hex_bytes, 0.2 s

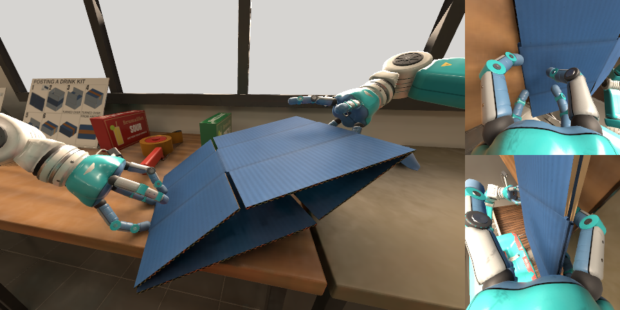R 178 93 320, -83 52 -21, 53 61 -59, 124, tips 0 -92 111, 46 0 123, 0 46 124, -93 0 111. L -146 199 237, 76 62 20, 25 -56 79, 49, tips 0 17 123, 46 0 123, 0 -45 123, -30 0 125. Base. Head 0 24. Camera 235, 0 41 91, 100 0 0

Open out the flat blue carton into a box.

81481586886079580604580080080080080080080080080080080080080080080080080080095A800800800800800800800800800800800800800800800800800
